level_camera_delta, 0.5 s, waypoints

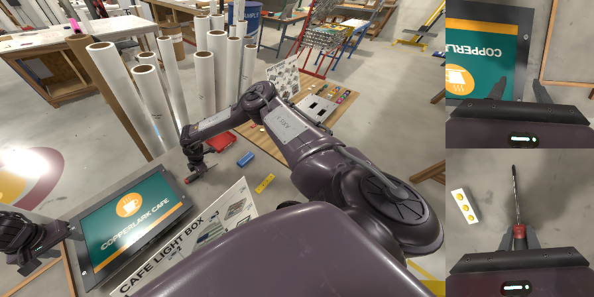R -118 686 394, 0 100 0, 60 0 -80, 27. L -512 589 65, 0 100 0, -74 0 -67, 57. Base. Head -32 50. Camera 1585, 0 77 64, 100 0 0

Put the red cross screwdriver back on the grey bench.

R499503499500500500473 L500500500 B500500500
